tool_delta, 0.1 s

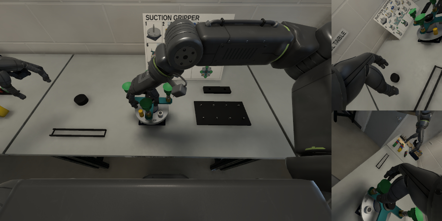R -62 308 223, 1 100 0, -100 1 0, 48, tips 12 9 105, 20 70 105, 5 70 105, -8 34 55, -18 33 49. L -398 271 258, 0 100 0, -42 0 -91, 64, tips 12 -1 105, 20 -78 105, 5 -78 105, -9 -34 56, -18 -33 50. Base. Head 0 57. Camera 493, 0 84 54, 100 0 0

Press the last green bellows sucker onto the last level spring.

R499474469500500507500t500500500i500500500m500500500r500500500l500500501 L500500500500500500501t500500500i500500500m500500500r500500500l500500500 B500500500
